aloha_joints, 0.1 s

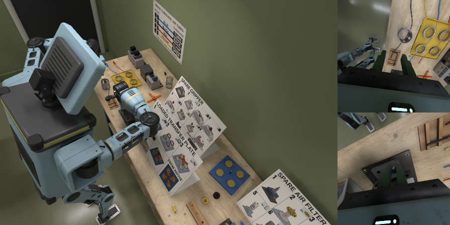R joints 94 3 -94 89 -99 85 -72, 401 66 44, 0 0 -100, 36 93 0, 15. L joints 106 66 -85 117 94 -96 -51, 401 325 172, 1 0 -100, 98 -21 1, 41. Torso joints 494. Base. Camera -39 -719 1170, 45 42 -79, 73 -68 6
[1.842, 1.159, -1.478, 2.048, 1.642, -1.670, -0.892, 0.38, 1.639, 0.050, -1.635, 1.550, -1.734, 1.492, -1.258, 0.13, 0.494, 0.000, 0.000, 0.000]

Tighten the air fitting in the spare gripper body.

[1.842, 1.160, -1.478, 2.047, 1.642, -1.670, -0.892, 0.38, 1.637, 0.048, -1.632, 1.548, -1.737, 1.494, -1.206, 0.00, 0.494, 0.000, 0.000, 0.000]
